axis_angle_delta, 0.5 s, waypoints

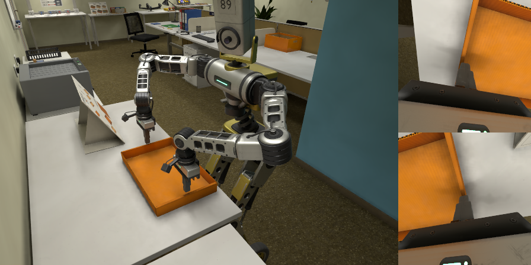R 394 -190 66, 0 0 -100, 0 -100 0, 0. L 396 199 69, 0 0 -100, -1 -100 0, 0. Base. Camera 741 861 727, -45 -74 -50, -86 52 0

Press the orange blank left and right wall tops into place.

right position: 0.0 0.0 -2.4; rotation: -0.17 0.97 0.18 0.2
left position: 0.0 0.7 -2.6; rotation: 0.91 0.41 -0.07 0.3
base: 0.0 0.0 0.0
